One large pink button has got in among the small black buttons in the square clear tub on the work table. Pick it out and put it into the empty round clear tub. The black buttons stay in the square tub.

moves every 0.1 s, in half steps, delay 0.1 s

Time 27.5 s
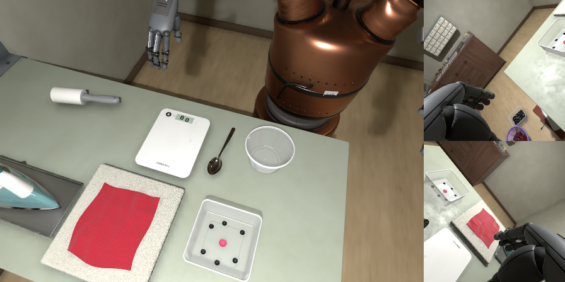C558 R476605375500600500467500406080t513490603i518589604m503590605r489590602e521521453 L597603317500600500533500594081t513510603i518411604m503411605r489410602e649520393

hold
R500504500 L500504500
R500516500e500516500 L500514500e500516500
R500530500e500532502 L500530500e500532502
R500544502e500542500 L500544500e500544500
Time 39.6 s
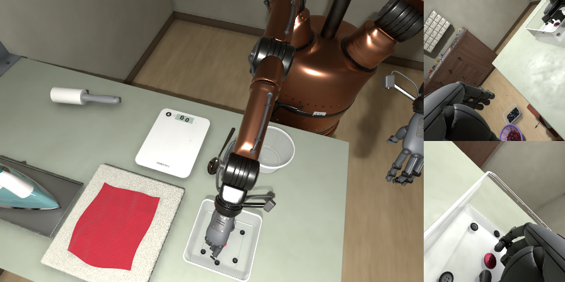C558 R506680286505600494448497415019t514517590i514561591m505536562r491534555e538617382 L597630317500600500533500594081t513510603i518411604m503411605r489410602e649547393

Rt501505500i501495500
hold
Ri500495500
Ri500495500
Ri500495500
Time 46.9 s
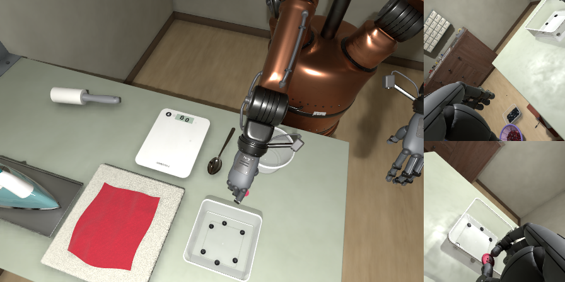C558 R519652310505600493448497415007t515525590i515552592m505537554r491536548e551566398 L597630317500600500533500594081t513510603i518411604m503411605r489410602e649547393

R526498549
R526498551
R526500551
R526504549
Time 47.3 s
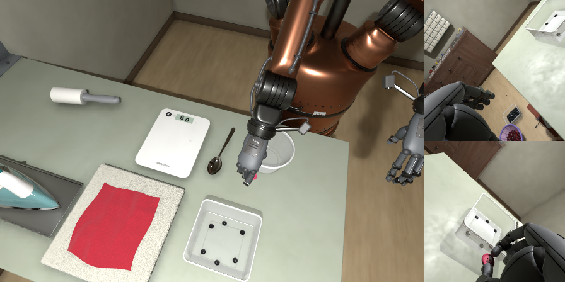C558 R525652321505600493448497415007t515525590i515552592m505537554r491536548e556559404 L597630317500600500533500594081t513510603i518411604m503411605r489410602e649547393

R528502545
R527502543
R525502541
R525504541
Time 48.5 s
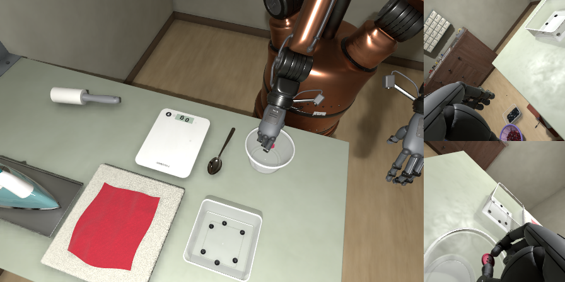C558 R539657344505600493448497415007t515525590i515552592m505537554r491536548e569553413 L597630317500600500533500594081t513510603i518411604m503411605r489410602e649547393

R507512511
R503508508
R500506504
hold
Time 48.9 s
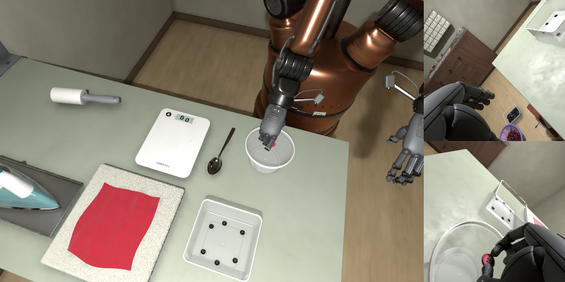C558 R541659346505600494448497415007t515525590i515552592m505537554r491536548e569553413 L597630317500600500533500594081t513510603i518411604m503411605r489410602e649547393

hold
R500500500
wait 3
R500500500
R500504500
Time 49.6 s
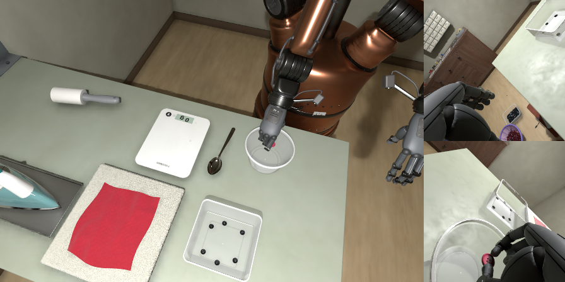C558 R541660346505600494448497415007t515525590i515552592m505537554r491536548e569553412 L597630317500600500533500594081t513510603i518411604m503411605r489410602e649547393

R500506500
R500508502
R500508502
R500510502
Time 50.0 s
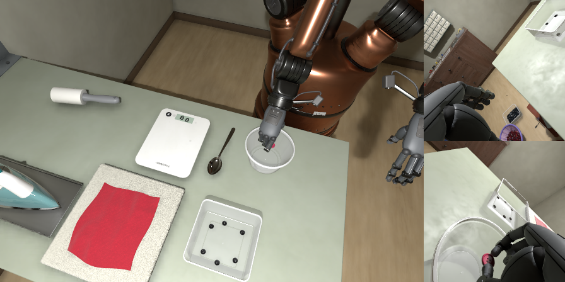C558 R541662346505600494448497415007t515525590i515552592m505537554r491536548e569554411 L597630317500600500533500594081t513510603i518411604m503411605r489410602e649547393

R500510502
R500510502
R500510500
R500510498
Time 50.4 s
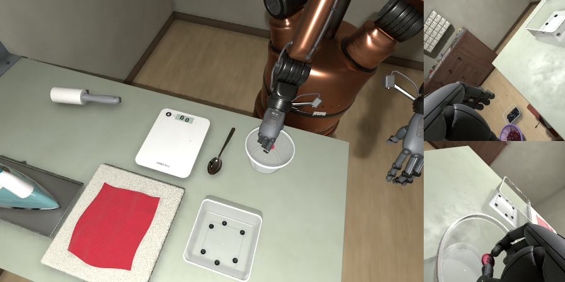C558 R541664346505600494448497415007t515525590i515552592m505537554r491536548e569555410 L597630317500600500533500594081t513510603i518411604m503411605r489410602e649547393

R500512498
R500512500
R500512500
R500512500
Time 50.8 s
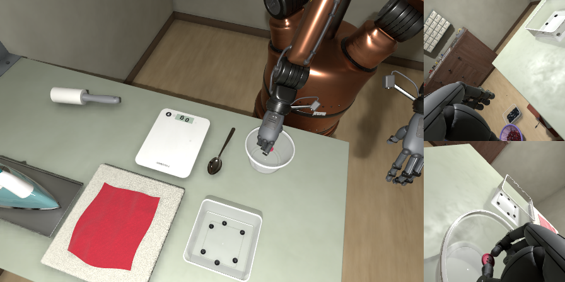C558 R541667346505600494448497415007t515525590i515552592m505537554r491536548e569557407 L597630317500600500533500594081t513510603i518411604m503411605r489410602e649547393

R498512500
R496510500
R496510500
R500510500
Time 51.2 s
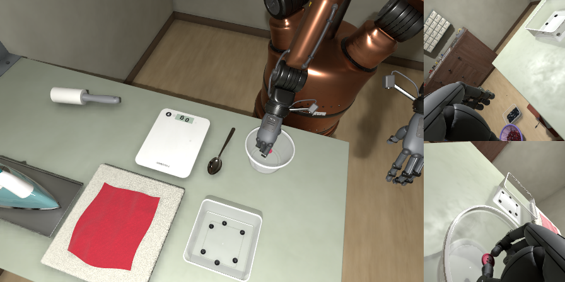C558 R540669346505600494448497415007t515525590i515552592m505537554r491536548e569559405 L597630317500600500533500594081t513510603i518411604m503411605r489410602e649547393

R502512500
R502512500
R500510500
R500510500
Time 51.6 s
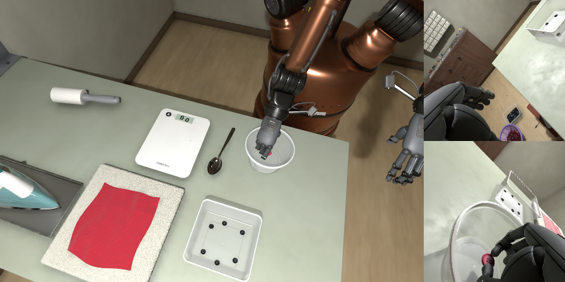C558 R540671346505600494448497415007t515525590i515552592m505537554r491536548e569560404 L597630317500600500533500594081t513510603i518411604m503411605r489410602e649547393

R500510498
R500510498
R500510500
R500510500
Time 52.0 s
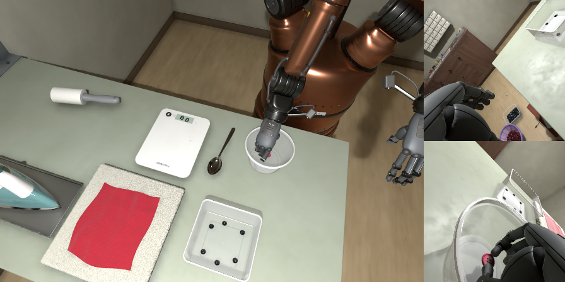C558 R540674346505600494448497415007t515525590i515552592m505537554r491536548e569562402 L597630317500600500533500594081t513510603i518411604m503411605r489410602e649547393

R502512500
R502512500
R500512500
R498510502
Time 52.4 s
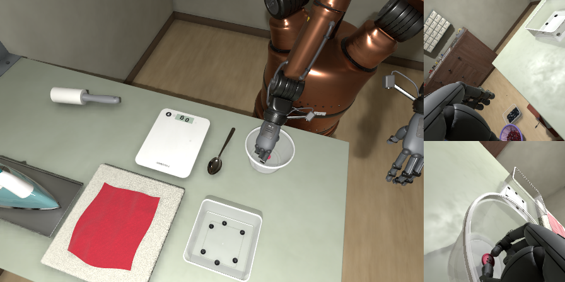C558 R540677345505600494448497415007t515525590i515552592m505537554r491536548e569564400 L597630317500600500533500594081t513510603i518411604m503411605r489410602e649547393

R498510502
R500510502
R500508500
R500504500
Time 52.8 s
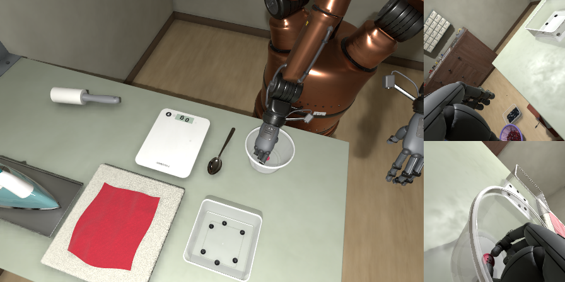C558 R540679346505600494448497415007t515525590i515552592m505537554r491536548e569566399 L597630317500600500533500594081t513510603i518411604m503411605r489410602e649547393

R500502500
hold
hold
hold
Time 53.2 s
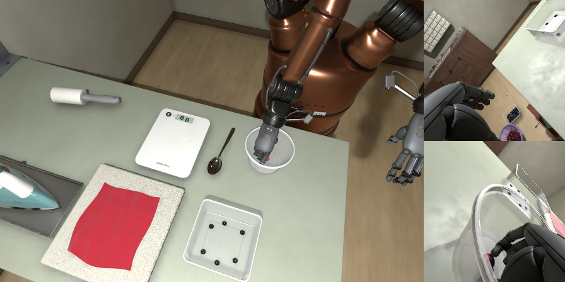C558 R540679346505600494448497415007t515525590i515552592m505537554r491536548e569566398 L597630317500600500533500594081t513510603i518411604m503411605r489410602e649547393

Rt500501499i501498499
Rt500499500i500501500
Rt500497500i500502500
Rt499495500i499505500
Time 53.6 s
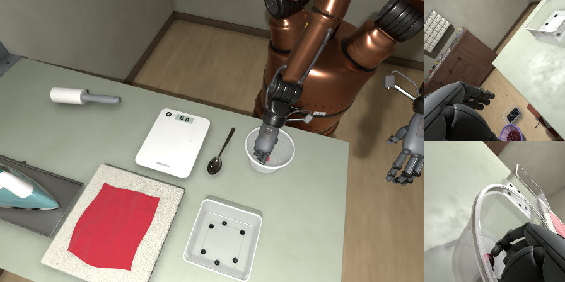C558 R540679346505600494448497415009t515524590i515552592m505537554r491536548e569566398 L597630317500600500533500594081t513510603i518411604m503411605r489410602e649547393

Rt500497500i499506500m500499503r500499503
Rm500500505r500499504
Rm500499506r500499505
Rm500500505r500499504
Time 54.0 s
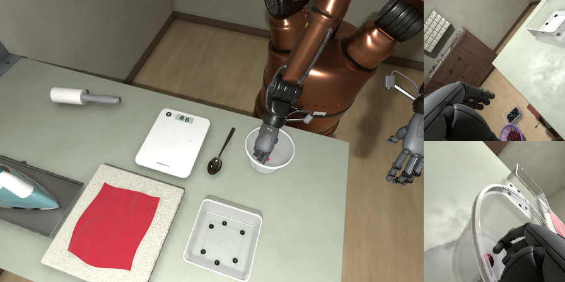C558 R540679346505600494448497415014t515521590i514558592m505537559r491535552e569566399 L597630317500600500533500594081t513510603i518411604m503411605r489410602e649547393

Rt499500500i500500499r500499503
hold
Rr500500501
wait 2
R502496500
R502490500
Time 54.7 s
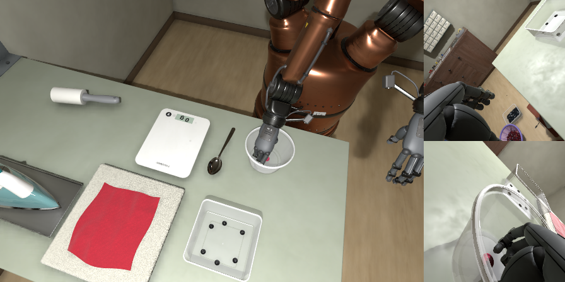C558 R540679346505600494448497415014t514521590i514558591m505537562r491534555e569566399 L597630317500600500533500594081t513510603i518411604m503411605r489410602e649547393

R500484500
R498478502
R500472502
R502464502
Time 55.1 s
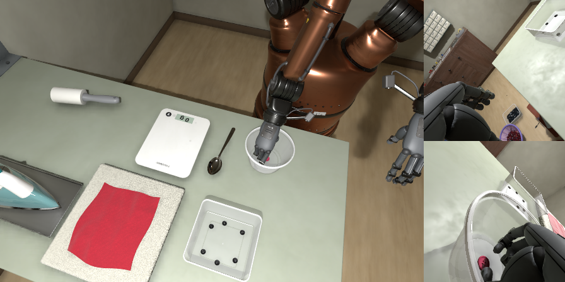C558 R540675346505600494448497415014t514521590i514558591m505537562r491534555e569562402 L597630317500600500533500594081t513510603i518411604m503411605r489410602e649547393

R500458502
R500454502
R500454500
R502456498
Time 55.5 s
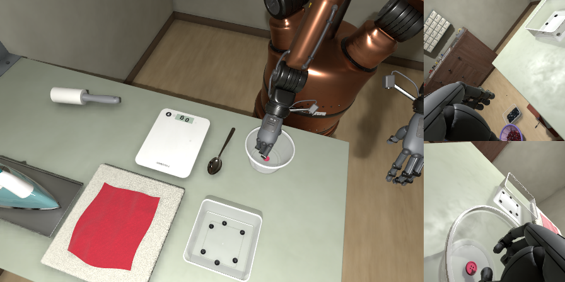C558 R540668346505600494448497415014t514521590i514558591m505537562r491534555e569558407 L597630317500600500533500594081t513510603i518411604m503411605r489410602e649547393

R500458498
R500462502
R500468502
R502474502
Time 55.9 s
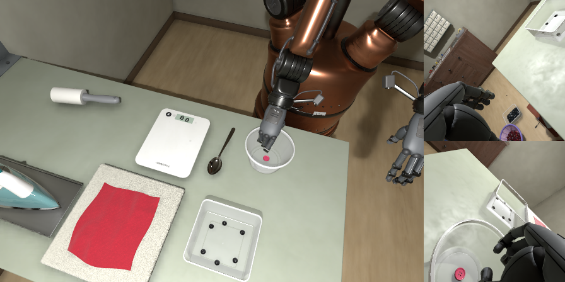C558 R541658346505600493448497415014t514521590i514558591m505537562r491534555e569552414 L597630317500600500533500594081t513510603i518411604m503411605r489410602e649547393

R502482500
R500488500
hold
hold
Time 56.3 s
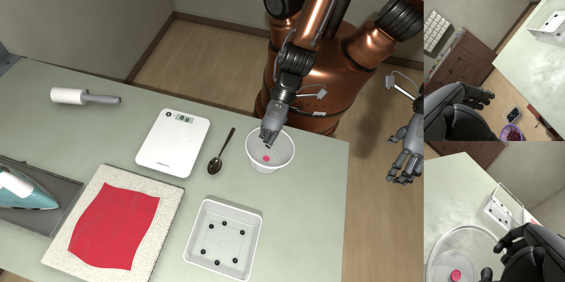C558 R541655346505600494448497415014t514521590i514558591m505537562r491534555e569551416 L597630317500600500533500594081t513510603i518411604m503411605r489410602e649547393

R500500500
hold
Rt499494500i499506500
R496496500t499487505i498517507
R490492503t500483511i499523513
R485488506t500479512i500524510
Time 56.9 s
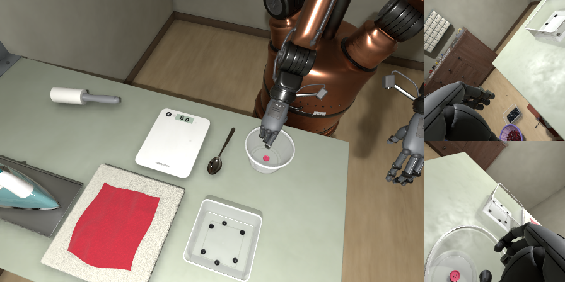C558 R541654346505600494448497415023t513515592i513565594m505537562r491534555e569551416 L597630317500600500533500594081t513510603i518411604m503411605r489410602e649547393

R479486509500498500500t501481508
R473480511502496502500
R466474514t499495500
R460470517502496502500t499498499
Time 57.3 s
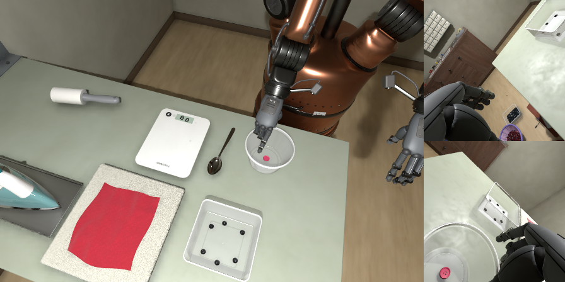C558 R535651348504600495450498414059t514491604i513589604m505537562r491534555e563548421 L597630317500600500533500594081t513510603i518411604m503411605r489410602e649547393

R456470520502496502500t499499500
R454466520502496502500
R452462520502496504500
R450462520502496504500
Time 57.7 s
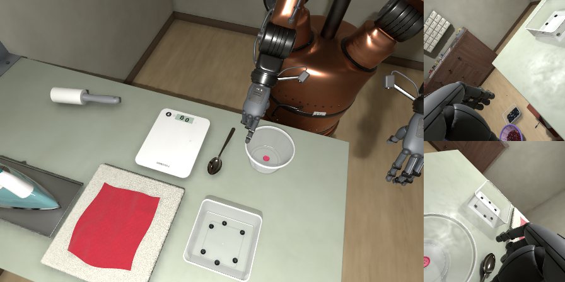C558 R527645352504600496452498413061t513489603i513589604m505537562r491534555e557545426 L597630317500600500533500594081t513510603i518411604m503411605r489410602e649547393

R450464520502496502500
R452466516502494502500
R455468514502494502500
R461472511502496502500
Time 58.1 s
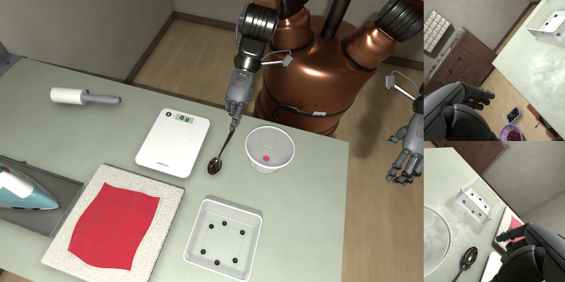C558 R515636356502600498455499411061t513489603i513589604m505537562r491534555e546542436 L597630317500600500533500594081t513510603i518411604m503411605r489410602e649547393

R465476510502498502500
R469480510502498502500
R473482509502498502500
R481488508
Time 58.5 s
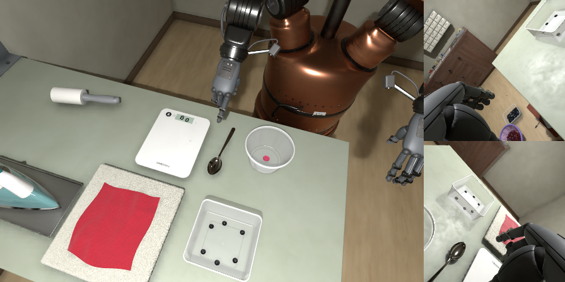C558 R508631358500600499457500410061t513489603i513589604m505537562r491534555e541542441 L597630317500600500533500594081t513510603i518411604m503411605r489410602e649547393

R491492505
R496494502
hold
hold
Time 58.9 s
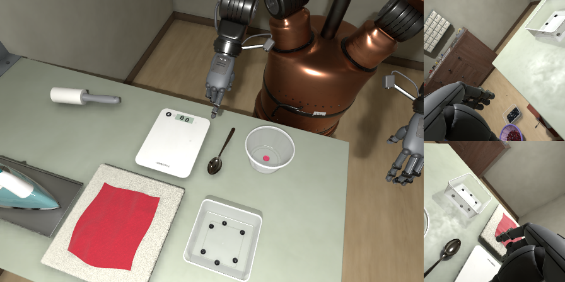C558 R506630360500600500457500410061t513489603i513589604m505537562r491534555e540542442 L597630317500600500533500594081t513510603i518411604m503411605r489410602e649547393

hold
hold
hold
hold
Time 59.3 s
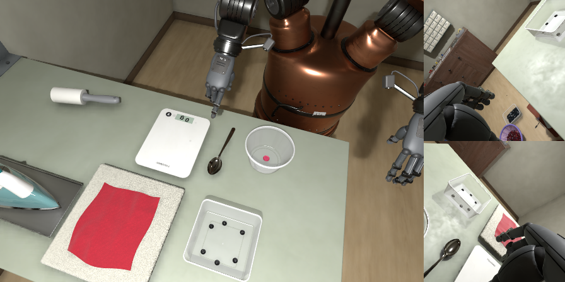C558 R506630359500600500457500410061t513489603i513589604m505537562r491534555e540542442 L597630317500600500533500594081t513510603i518411604m503411605r489410602e649547393

hold
hold
hold
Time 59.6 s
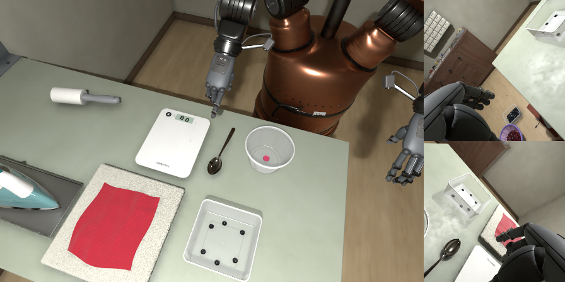C558 R506630359500600500457500410061t513489603i513589604m505537562r491534555e540542442 L597630317500600500533500594081t513510603i518411604m503411605r489410602e649547393

hold
hold
hold
hold
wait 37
done
